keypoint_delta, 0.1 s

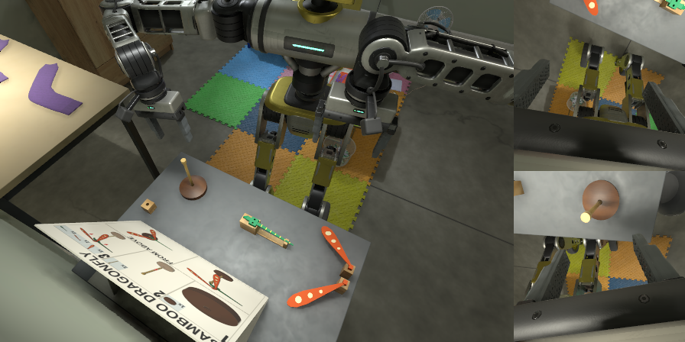R -221 539 497, 14 99 -9, -95 16 28, 75. L 174 435 376, 0 100 0, -94 0 34, 110. Base. Camera 1526, -1 82 58, 100 1 0

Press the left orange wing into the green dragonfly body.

R480497527529484494513507489 L500500500 B500500500
